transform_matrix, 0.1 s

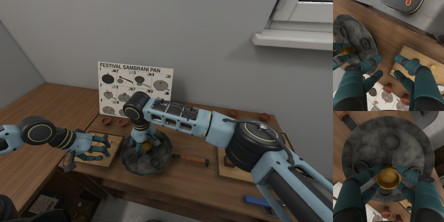R 393 162 97, -1 0 -100, -82 57 1, 29, tips 19 -22 130, 19 22 131, -19 23 131, -19 -23 131. L 324 314 106, 26 -38 -89, -31 84 -45, 23, tips 19 19 131, 19 -20 131, -19 -19 131, -19 20 131. Base. Head 12 45. Camera 132 20 583, 69 15 -71, 21 -98 0
right matrix: -0.572 -0.821 -0.005 0.393 -0.821 0.572 0.005 0.162 -0.001 0.007 -1.000 0.097; gripper: 0.029; thumb: 0.019 -0.022 0.130; index: 0.019 0.022 0.131; middle: -0.019 0.023 0.131; ring: -0.019 -0.023 0.131
left matrix: -0.914 -0.310 0.263 0.324 -0.393 0.838 -0.378 0.314 -0.103 -0.449 -0.888 0.106; gripper: 0.023; thumb: 0.019 0.019 0.131; index: 0.019 -0.020 0.131; middle: -0.019 -0.019 0.131; ring: -0.019 0.020 0.131
base: 0.000 0.000 0.000
head: 0.210 0.784

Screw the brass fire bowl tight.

right matrix: -0.942 -0.336 -0.003 0.393 -0.336 0.942 0.006 0.162 0.000 0.006 -1.000 0.098; gripper: 0.014; thumb: 0.019 -0.007 0.125; index: 0.019 -0.001 0.122; middle: -0.019 -0.002 0.121; ring: -0.019 0.001 0.121
left matrix: -0.914 -0.310 0.263 0.324 -0.393 0.838 -0.378 0.314 -0.103 -0.448 -0.888 0.106; middle: -0.019 -0.020 0.131
